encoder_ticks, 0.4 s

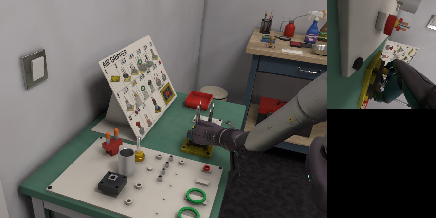R joints -66 53 -47 129 -113 37 112, 491 -32 34, 26 -89 -38, 96 27 2, 41, tips 15 8 124, 15 85 125, 6 44 72, -9 40 61, -22 40 56. Torso joints 634. Base. Camera 345 881 588, 27 -85 -46, -94 -33 6
1296,2650,1509,3518,758,2468,3322,41,15,8,124,15,85,125,6,44,72,-9,40,61,-22,40,56,634,0,0,2048

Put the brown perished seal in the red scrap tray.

1301,2656,1514,3516,755,2470,3328,41,15,8,124,15,85,125,6,44,74,-10,40,66,-22,40,59,634,0,0,2048
